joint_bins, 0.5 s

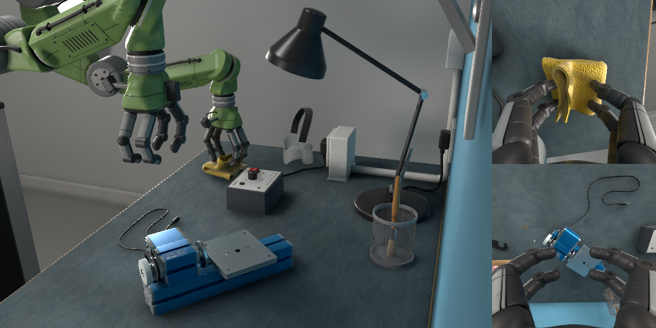R joints -2 32 66 12 124 142 37, 632 -174 242, 0 0 -100, 0 100 0, 44, tips 18 -31 132, 18 29 131, -18 29 131, -18 -29 131. L joints 16 -2 56 46 44 -125 13, 523 323 41, 0 0 -100, -97 26 0, 45, tips 18 30 146, 18 -30 147, -18 -30 147, -18 30 147. Torso joints 724. Camera 1092 -853 555, -37 85 -38, 92 39 -4

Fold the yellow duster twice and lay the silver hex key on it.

128 128 128 128 128 128 128 87 128 128 127 128 131 129 128 131 129 128 125 129 124 139 131 118 132 122 136 90 128 128 128 128 128 128 128 128 128 128 128 128 128
